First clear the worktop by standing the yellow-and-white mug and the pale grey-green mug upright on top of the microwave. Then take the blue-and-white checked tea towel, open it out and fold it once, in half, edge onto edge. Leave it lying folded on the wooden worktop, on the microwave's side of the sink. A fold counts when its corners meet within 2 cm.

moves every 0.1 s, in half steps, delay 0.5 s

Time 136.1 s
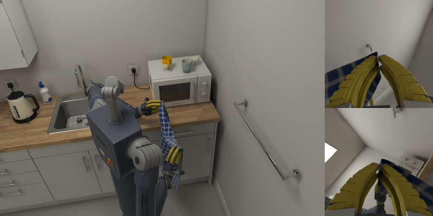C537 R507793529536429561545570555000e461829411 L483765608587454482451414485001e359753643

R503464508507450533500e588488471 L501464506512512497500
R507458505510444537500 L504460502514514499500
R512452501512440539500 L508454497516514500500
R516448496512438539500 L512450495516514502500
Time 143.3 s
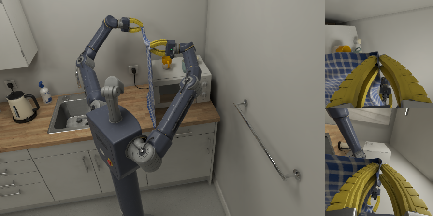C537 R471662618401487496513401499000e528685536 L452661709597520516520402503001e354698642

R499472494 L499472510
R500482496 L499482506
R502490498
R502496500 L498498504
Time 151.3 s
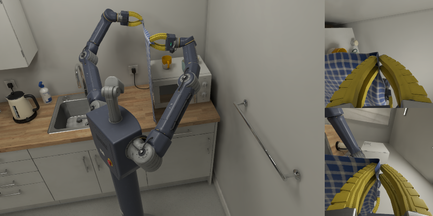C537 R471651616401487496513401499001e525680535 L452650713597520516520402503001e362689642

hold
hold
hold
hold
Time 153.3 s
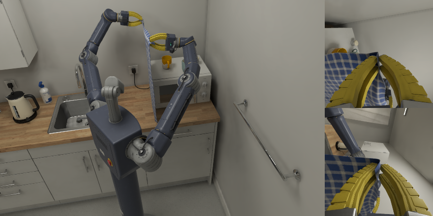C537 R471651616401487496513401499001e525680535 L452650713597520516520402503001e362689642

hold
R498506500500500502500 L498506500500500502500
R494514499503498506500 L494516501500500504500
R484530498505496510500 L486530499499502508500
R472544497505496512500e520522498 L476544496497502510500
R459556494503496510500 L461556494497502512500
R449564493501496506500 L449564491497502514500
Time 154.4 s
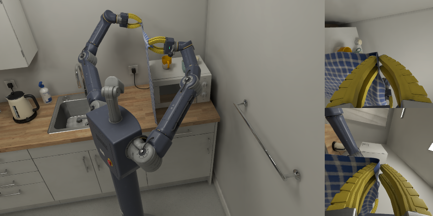C537 R468657616402482494519402497001e528683535 L449656712596525515525403504001e359691641

R433572489496498496500 L433568489496502517500
R433572489498500496500 L433570491496502519500
R433570489500502496500 L433570489496500521500
R433570489500504496500 L435568489496500522500
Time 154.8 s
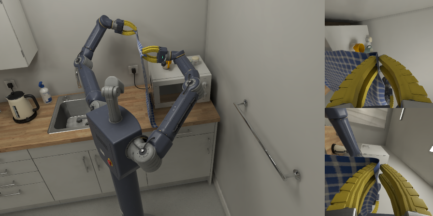C537 R456671614402480491521402498001e531689535 L437670710593535513534406505001e350699640

R431570489 L435568491496500524500
R431570489500504498500 L433568491496500524500
R433570491500506498500 L433568491496500524500
R435568489500508498500 L433568491496498522500
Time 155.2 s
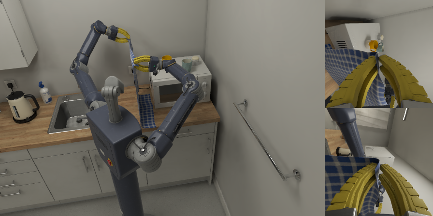C537 R442686612402482490518402501001e531694537 L423685708588546511545411506001e341708637

R435568489500510498500 L435566491496498522500
R436566488498510498500 L437566490496500522500
R438566488498510500500 L437566490496500521500
R438566488498512500500 L437566490496498521500
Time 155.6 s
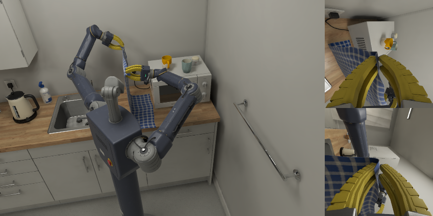C537 R427701609402483493517401500001e529700540 L409699706580559511559419509001e336715635

R438566488496512502500 L439566490496500522500
R443562490498512502500 L443562492496500522500
R453560491498512504500 L451562493497500528500
R465558493501512506500 L465558495495500535500
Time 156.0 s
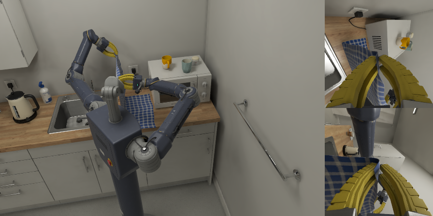C537 R413715607401484499516401500001e527709544 L395714704570571510570430511001e331723632

R490556497503508508500 L492554499494500539500
R510554501506504503500 L512552503492500543500
R533556507508498495500 L533554507492502541500
R547556509507492489500 L549554509494502537500
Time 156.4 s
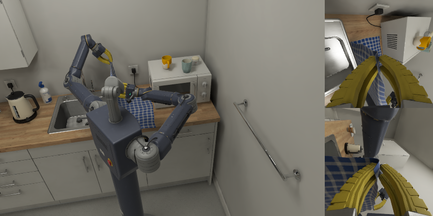C537 R400729605402482507518402500001e524724547 L382727701559581508579441513001e327730629

R557558510505490485500 L559560510495500533500
R562558512502488484500 L563560510497500530500
R564558512502488482500 L565560509499500526500
R564560512504488481500 L567560511498500524500e555464531
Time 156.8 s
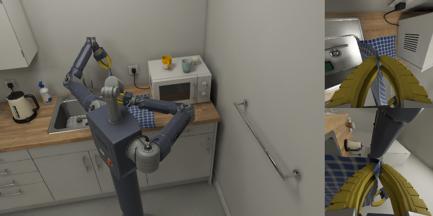C537 R396740604403478512522403498001e523740547 L378738701539592506591460515001e328728630

R564562512504490481500 L565562511498500520500e561464530
R564562512502492480500 L565560511500500518500
R561562510502494478500 L563564510499500514500
R561562510502494478500 L563564510499500512500
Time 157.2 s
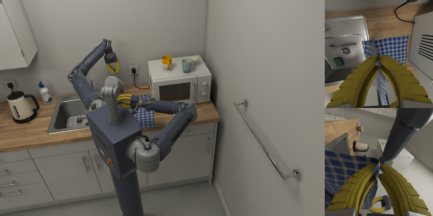C537 R408753606401486506514401494001e525735546 L390752703511599501598489516001e337721636

R561562510502496478500e510504495 L561562510499500508500
R559560510504498478500e511512493 L559562510500500504500
R557560508504498478500e515518490 L557560510
R553558509502498478500e509512493 L553558509502500496500
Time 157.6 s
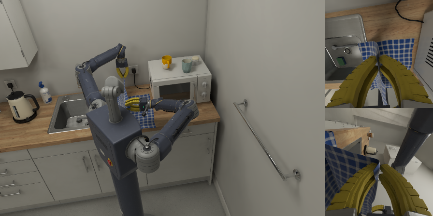C537 R420764608400497499503400492001e526731545 L403763705496600499599504516001e349714642

R551556507502500478500e508508495 L553556509503500492500
R549552507502500478500e509508493 L549554507503500490500
R545546507502500482500 L545546507503500488500
R539540506502500484500 L537540506501500490500
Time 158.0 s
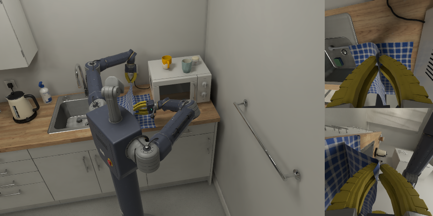C537 R434779611401515496485402490001e528732544 L417778707487599498598513516001e364714648

R526530503501500488500 L525528506501500492500
R516518502501500492500 L516518502
R508508501 L508508501
hold
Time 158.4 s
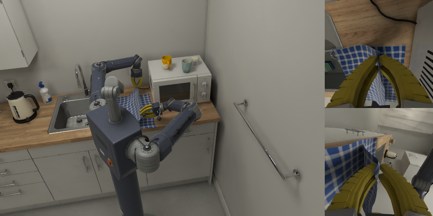C537 R445791612405530495470405489001e530735543 L428790709491600499598509516001e372718651

hold
R500500500
hold
hold
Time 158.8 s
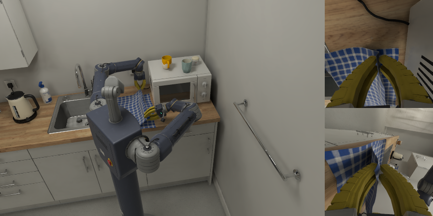C537 R452797613408538496463408488001e530735543 L434797710496600499599504516001e376721652

R500500500
hold
hold
hold
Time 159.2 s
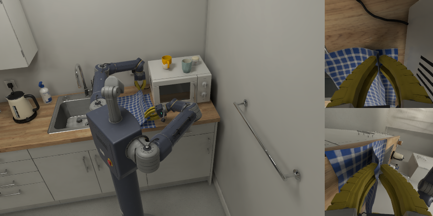C537 R452797613408539496462408488001e530735543 L435797710497600500599503516001e376721652

hold
hold
hold
hold
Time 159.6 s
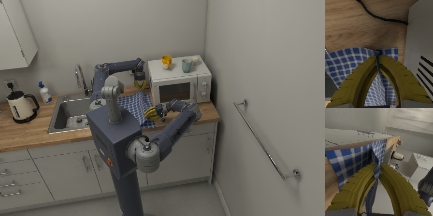C537 R452798613408539496462408488001e530735543 L435797710497600500599503516001e376721652

hold
hold
hold
R504504498500500498500 L504504500500500498500
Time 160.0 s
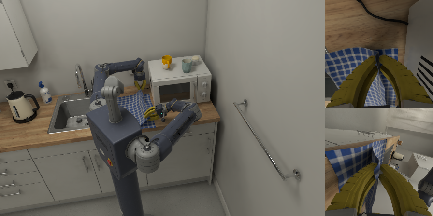C537 R452798613408539496462408488001e530735543 L435797710497600500599503516001e376721652

R510508497499502494500 L510508497502500496500
R519514494499502492500e515498490 L517516492501500492500
R527518489501502490500e521504486 L525522489501500490500
R529522489501500488500e519502486 L527526489501500490500
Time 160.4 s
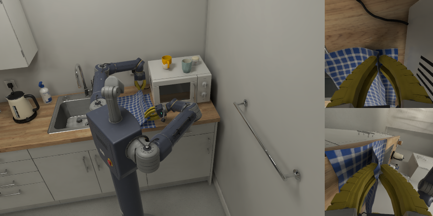C537 R452798613408539496462408488001e530735543 L435797710497600500599503516001e376721652

R525524491501500488500 L525528491503500490500
R520526496501502488500 L520530496503500490500
R518526498501502490500 L520532498501500490500
R516524498499500492500 L518530498501500492500
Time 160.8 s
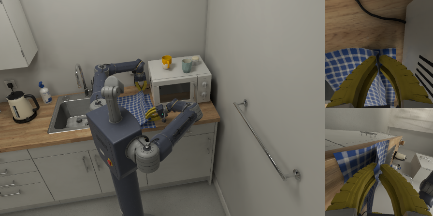C537 R455800612410543497458410488001e531734542 L437799709500600500599500516001e375722652

R516524498499500492500 L516528498501500494500
R510520497499500494500 L512520499501500494500
R508512499502500496500 L508514499
R504506500 L502506500500500498500
